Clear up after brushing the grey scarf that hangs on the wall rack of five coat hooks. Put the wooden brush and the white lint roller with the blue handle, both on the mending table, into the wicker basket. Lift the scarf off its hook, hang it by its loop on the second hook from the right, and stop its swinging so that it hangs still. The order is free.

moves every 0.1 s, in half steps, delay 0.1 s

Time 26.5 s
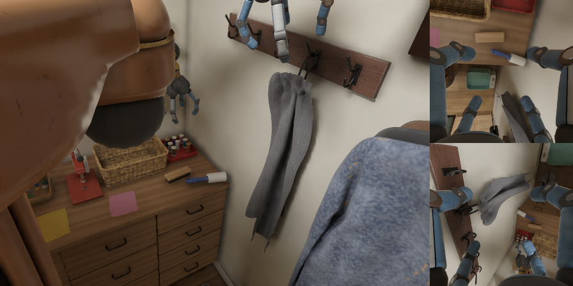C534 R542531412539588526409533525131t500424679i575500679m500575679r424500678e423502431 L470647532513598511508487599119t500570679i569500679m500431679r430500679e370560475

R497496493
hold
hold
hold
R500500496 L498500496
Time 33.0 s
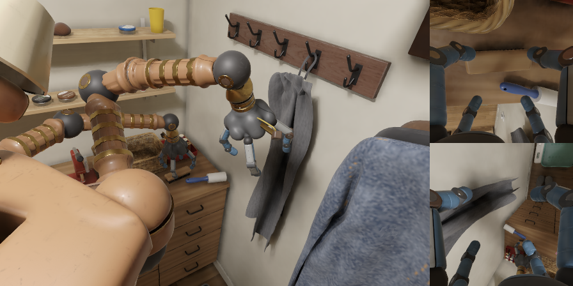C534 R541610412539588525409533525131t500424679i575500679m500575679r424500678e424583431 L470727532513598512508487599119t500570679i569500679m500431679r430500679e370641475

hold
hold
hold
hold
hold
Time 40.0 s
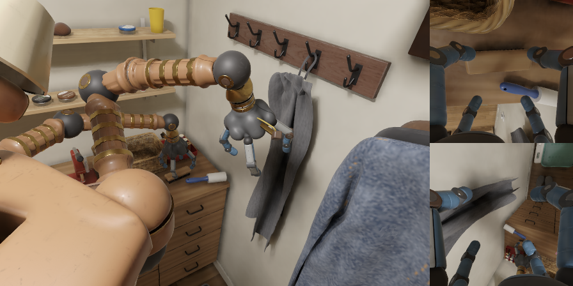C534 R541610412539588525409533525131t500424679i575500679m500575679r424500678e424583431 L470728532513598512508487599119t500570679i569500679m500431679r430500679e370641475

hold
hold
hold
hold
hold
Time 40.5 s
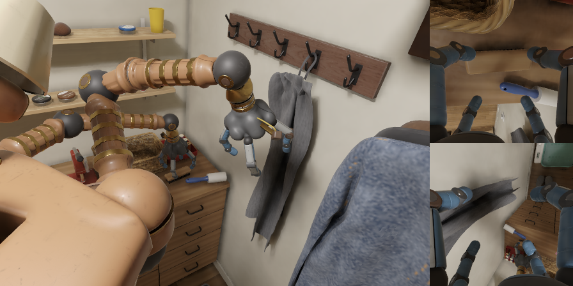C534 R541610412539588525409533525131t500424679i575500679m500575679r424500678e424583431 L470728532513598512508487599119t500570679i569500679m500431679r430500679e370641475

hold
hold
hold
hold
L494502501503500503500t500498500i498500500m500502500r502500500
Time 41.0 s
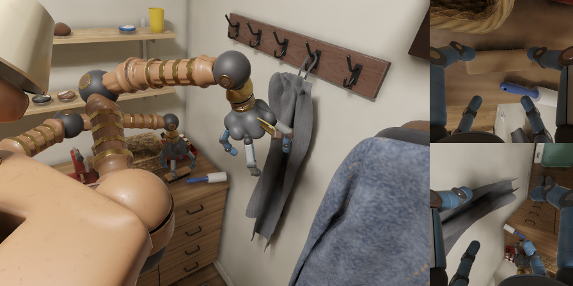C534 R541610412539588525409533525131t500424679i575500679m500575679r424500678e424583431 L470728532513598512508487599119t500570679i569500679m500431679r430500679e370641475

L487508506509500505500t500495500i495500500m500505500r505500500
L491524508507498506500
L497540508503498503500i496500500m500504500r504500500
L502548504503500501500t500487498i482500497m500518497r518500497
L503548503t500496500i495500500m500505500r505500500
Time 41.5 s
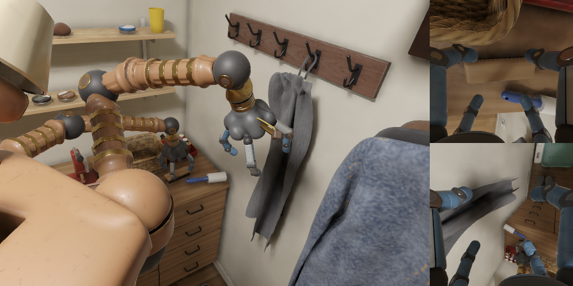C534 R541610412539588525409533525131t500424679i575500679m500575679r424500678e424583431 L469735535510598516508483598109t500565679i564500679m500436679r436500679e373644474

L505542502t500502501i502500501m500498501r498500501
L503530503t500506501
L500516500
L499502498r498500500
Lm500499500
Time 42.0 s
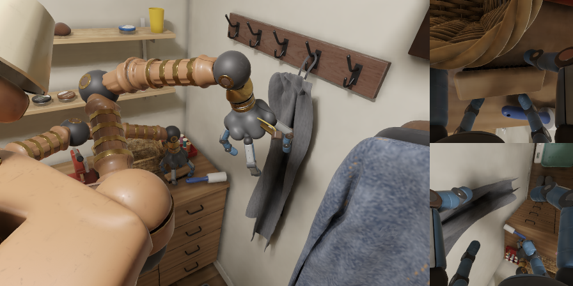C534 R541610412539588525409533525131t500424679i575500679m500575679r424500678e424583431 L470744536509598516508483598106t500563679i563500679m500437679r437500679e376648473

hold
hold
hold
hold
L497496499
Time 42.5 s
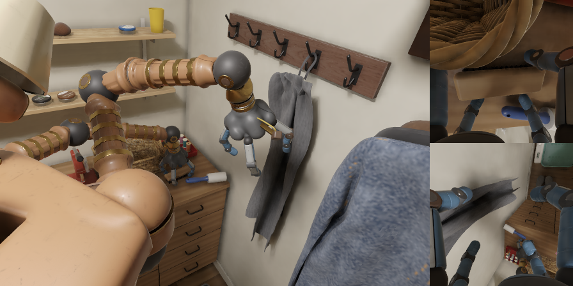C534 R541610412539588525409533525131t500424679i575500679m500575679r424500678e424583431 L470743536510598516508483598107t500563679i563500679m500437679r437500679e375648473

hold
hold
hold
L501500497t500495500i495500500m500505500r505500500
Lt500489500i489500500m500511500r511500500
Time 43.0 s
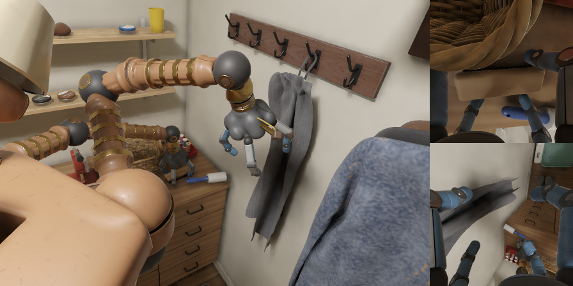C534 R541610412539588525409533525131t500424679i575500679m500575679r424500678e424583431 L470743536510598516508483598106t500562679i562500679m500437679r437500679e375648473

L499500498t500488500i488500500m500512500r512500500
Lt500488500i487500500m500513500r513500500
Lt500488500i487500500m500513500r513500500
Lt500488500i487500500m500513500r513500500
L499496498t500498500i487500500m500513500r499500500
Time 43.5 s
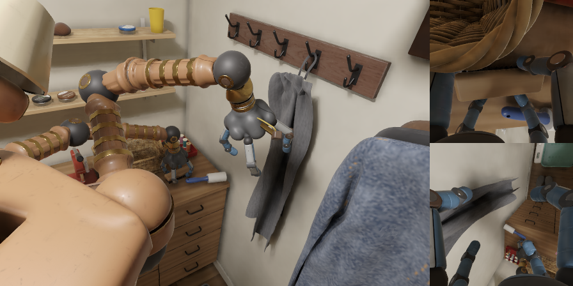C534 R541610412539588525409533525131t500424679i575500679m500575679r424500678e424583431 L470744536510598516508483598071t500545680i545500680m500455680r453499680e376648473

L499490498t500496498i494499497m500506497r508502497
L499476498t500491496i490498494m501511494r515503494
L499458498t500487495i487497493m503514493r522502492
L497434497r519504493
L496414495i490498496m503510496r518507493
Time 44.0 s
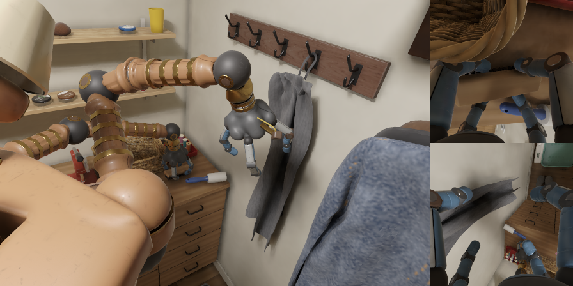C534 R541610412539588525409533525131t500424679i575500679m500575679r424500678e424583431 L470735536510598517508482598062t500542678i539501677m498461677r456496678e373643474

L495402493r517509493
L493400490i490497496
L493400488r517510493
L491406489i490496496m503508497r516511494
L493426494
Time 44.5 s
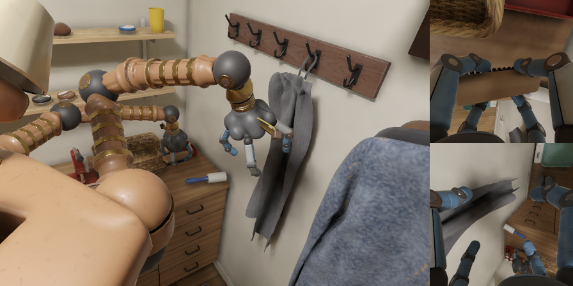C534 R541610412539588525409533525131t500424679i575500679m500575679r424500678e424583431 L468711535510598517508482598061t500543678i537503676m497462676r457495677e367628477

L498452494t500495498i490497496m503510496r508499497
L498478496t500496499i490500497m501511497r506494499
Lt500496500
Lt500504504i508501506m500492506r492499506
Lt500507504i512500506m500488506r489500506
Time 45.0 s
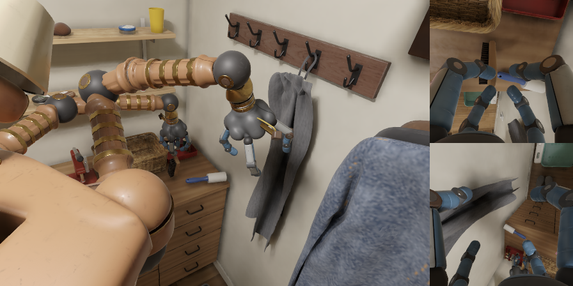C534 R541610412539588525409533525131t500424679i575500679m500575679r424500678e424583431 L468702534510598516508483598036t500530675i525500672m500475673r474500673e367625477

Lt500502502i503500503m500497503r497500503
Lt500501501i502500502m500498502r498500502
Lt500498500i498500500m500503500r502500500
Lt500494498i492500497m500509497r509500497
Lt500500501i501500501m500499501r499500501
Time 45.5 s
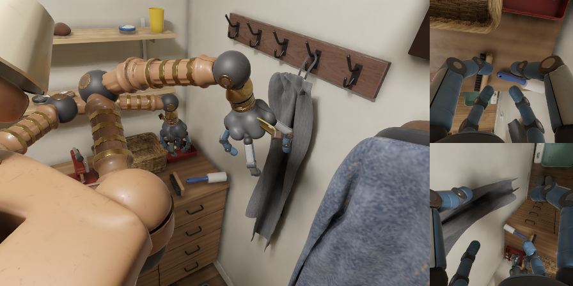C534 R541610412539588525409533525131t500424679i575500679m500575679r424500678e424583431 L468702534510598516508483598048t500534678i533500678m500467678r467500678e367625477

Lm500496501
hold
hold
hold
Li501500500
